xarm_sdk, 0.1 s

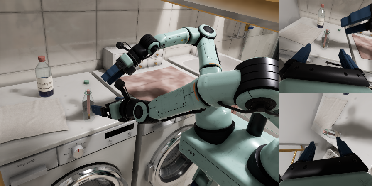R 259 -470 188, 77 -16 -62, -58 -57 -58, 71. L 322 -357 147, 8 -92 -38, -100 -9 0, 94. Camera 660 251 582, -55 -69 -48, -81 58 9
right.set_servo_cartesian([258.6, -470.4, 188.2, -137.1, -31.9, -71.8])
right.set_gripper_position(640)
left.set_servo_cartesian([322.5, -357.0, 146.6, 179.7, -67.9, -84.6])
left.set_gripper_position(846)

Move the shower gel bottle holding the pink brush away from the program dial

right.set_servo_cartesian([254.8, -469.7, 180.4, -151.1, -43.3, -53.6])
left.set_servo_cartesian([322.2, -356.9, 146.5, 179.7, -67.9, -84.6])
left.set_gripper_position(850)
